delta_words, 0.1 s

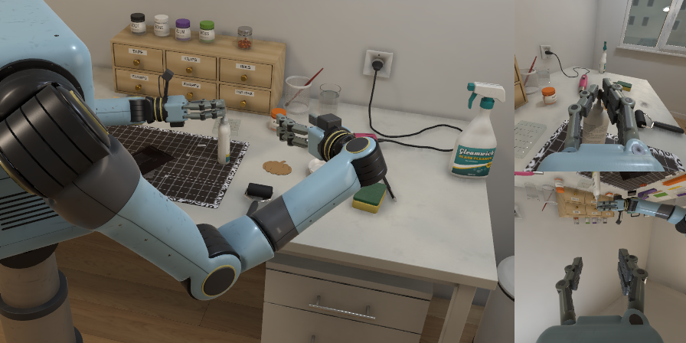R 105 587 1084, -43 17 89, -90 0 -44, 60. L -59 740 1436, 100 -9 3, 2 -8 -100, 8. Camera 906, 2 55 84, 100 -4 0

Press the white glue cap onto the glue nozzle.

R right 0 L down 6 tipaway 0 close 2
